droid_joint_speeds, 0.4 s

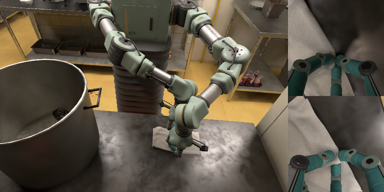R joints 85 -23 -113 54 -108 82 114, 469 205 15, 5 0 -100, -50 87 -3, 9, tips 0 -12 146, 11 6 147, -11 6 147. L joints 85 29 -106 74 -113 87 20, 570 204 16, -5 0 -100, 100 1 -5, 5, tips 0 8 147, 11 -6 147, -10 -5 147. Torso joints 446. Camera 960 82 693, -72 -4 -70, -9 100 3

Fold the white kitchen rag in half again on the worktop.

[0.00, 0.01, 0.00, 0.02, -0.02, -0.02, 0.03, 1.00, 0.000, 0.006, 0.000, -0.009, -0.005, 0.001, 0.006, -0.002, 0.000, 0.00, -0.01, 0.00, -0.02, 0.02, 0.02, -0.03, 1.00, 0.000, 0.000, 0.001, 0.005, -0.001, 0.000, 0.010, 0.007, 0.000, 0.000]
